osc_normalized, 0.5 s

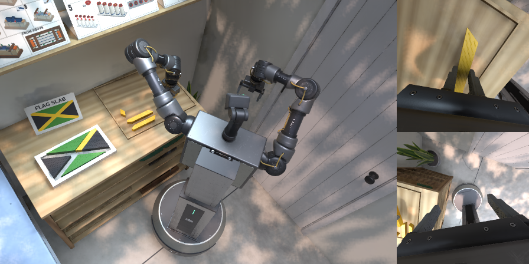R 457 -26 274, 0 0 -100, 0 -100 0, 110. L 363 409 93, 0 0 -100, -34 -94 0, 25. Base. Camera -751 62 1574, 54 5 -84, 35 -92 17

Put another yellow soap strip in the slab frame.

[0.000, 0.000, 0.000, 0.000, 0.000, 0.000, -1.00, -0.116, 0.576, -0.002, 0.006, 0.000, 0.566, 0.62, 0.000, 0.000, 0.000]
